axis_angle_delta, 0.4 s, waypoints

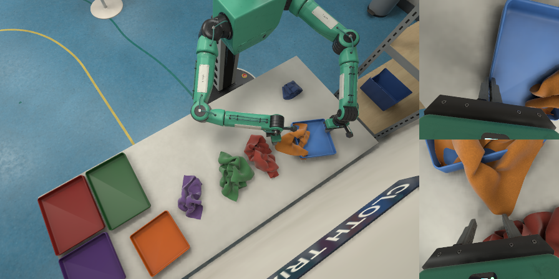R 640 -186 815, 8 16 -98, 90 -45 0, 60. L 768 114 804, 1 1 -100, -42 -91 -1, 4. Base. Camera 846 -720 2015, -31 17 -94, 53 85 -1

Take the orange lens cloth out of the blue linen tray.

right position: 0.4 0.1 4.3; rotation: 0.77 -0.41 -0.49 0.7; gripper: 8.8
left position: 0.0 0.0 0.0; rotation: 0.79 -0.62 0.01 0.8; gripper: 0.1
base: 0.0 0.0 0.0
